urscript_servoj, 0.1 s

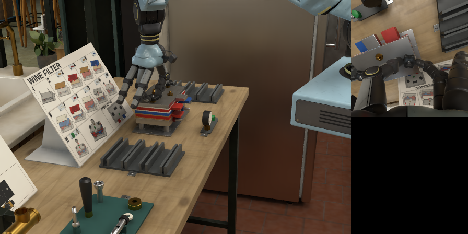R joints -39 54 -50 102 53 51 -121, 732 44 133, 0 0 -100, 8 100 0, 29, tips 0 -28 175, 30 117 164, 0 24 177, -30 118 162. Torso joints 631. Camera -209 1205 684, 54 -74 -39, -81 -58 -2
servoj([-0.6767, 0.9484, -0.8762, 1.7754, 0.9290, 0.8937, -2.1201])
rq_move(207)
set_thumb([0.000, -0.028, 0.175])
set_index([0.030, 0.117, 0.164])
set_middle([0.000, 0.024, 0.177])
set_ring([-0.030, 0.118, 0.162])
set_torso([0.631])

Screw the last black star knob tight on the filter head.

servoj([-0.7042, 0.9739, -0.9234, 1.7751, 0.9720, 0.9256, -1.8845])
rq_move(232)
set_thumb([0.000, 0.001, 0.163])
set_index([0.030, 0.110, 0.169])
set_middle([0.000, -0.019, 0.155])
set_ring([-0.030, 0.110, 0.168])
